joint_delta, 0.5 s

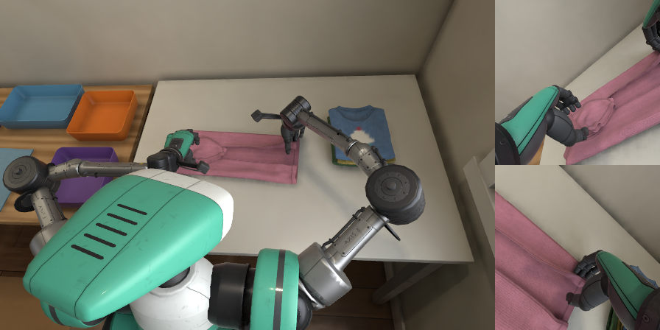R joints -34 134 53 98 97 -61 44, 612 -197 813, -25 -2 -97, 97 7 -25, 42, tips 15 18 125, 21 75 125, 4 75 125, -12 76 122, -28 77 109. L joints 120 50 -89 137 43 -89 87, 528 87 867, 33 1 -94, -94 0 -33, 42, tips 15 -18 124, 21 -75 125, 4 -75 125, -12 -76 122, -28 -78 109. Torso joints 83. Base. Camera -1 -221 1642, 53 15 -84, 13 -99 -9

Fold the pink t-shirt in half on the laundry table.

R520471487557482498529501t500499499m500500500l500499500 L530492521459594547423501t500500500m500500500r500500500l500500500 B500500500
